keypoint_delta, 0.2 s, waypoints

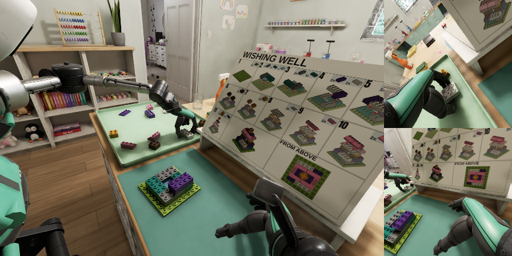R 109 329 233, -49 72 50, 72 0 70, 96, tips 15 -12 123, 21 106 124, 4 106 125, -13 107 122, -28 104 102. L -13 373 630, 0 100 0, -84 0 -54, 42, tips 15 -18 124, 24 -75 125, 6 -75 125, -10 -40 66, -21 -39 60. Camera 393, 2 48 88, 100 -4 0

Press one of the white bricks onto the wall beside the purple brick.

L501499501504499502495499498t500498500i500503500m500502500r500500500l500500500
